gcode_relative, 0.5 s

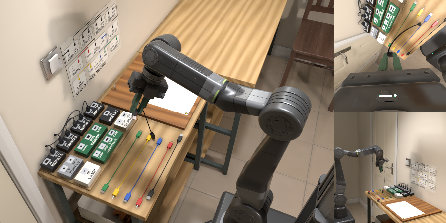R 482 -25 276, 28 35 -89, -74 -52 -44, 14. Base. Camera 99 615 1045, 27 -63 -72, -91 -40 1

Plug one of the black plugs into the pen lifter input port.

G91 G1 X84.1 Y60.9 Z5.4 A-10.5 B-6.3 C7.4 S0.0
